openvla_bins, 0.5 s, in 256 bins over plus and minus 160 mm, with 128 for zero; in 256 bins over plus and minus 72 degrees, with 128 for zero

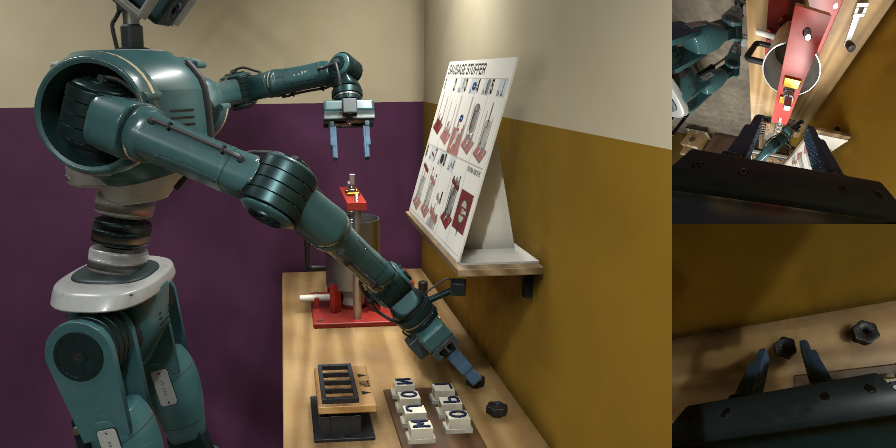R 223 247 1257, 66 71 24, 13 20 -97, 44. L 32 -151 1612, 5 95 -30, 100 -3 7, 58. Base. Camera 1326, -1 -98 -20

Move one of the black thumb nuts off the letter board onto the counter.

139 137 131 128 125 127 101 128 128 128 128 128 128 134 128 128 128
